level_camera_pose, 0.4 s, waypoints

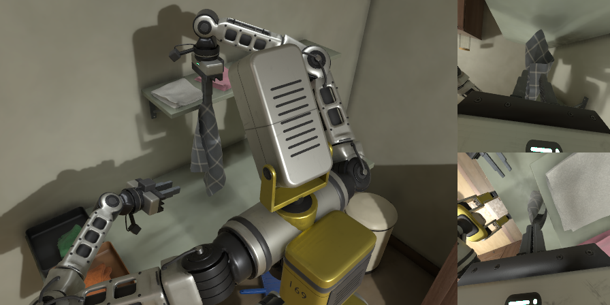R -61 513 935, -2 100 -5, -43 4 90, 2. L -163 727 797, 65 31 70, -73 0 68, 24. Base. Camera 917, 0 60 80, 100 0 0
R485628484498600495457504590002 L459682449565531570427500568024 B500500500

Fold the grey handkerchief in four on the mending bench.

R485628484498600495457504590005
